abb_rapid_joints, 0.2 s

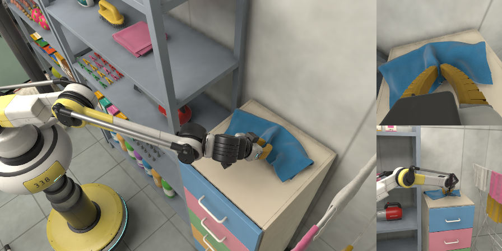R joints -34 74 105 42 64 -64, 697 634 1048, 3 74 -67, 100 -4 0, 7. Torso joints 215. Camera 1016 84 1927, -51 37 -78, 67 74 -8
MoveAbsJ [-33.8,74.3,105.3,41.7,64.1,-64.0], vmax, fine, tool0;
g_MoveTo 7.2;
Set_torso [215.3];

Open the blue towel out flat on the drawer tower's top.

MoveAbsJ [-33.7,73.4,104.8,41.7,64.2,-64.1], vmax, fine, tool0;
g_MoveTo 8.1;
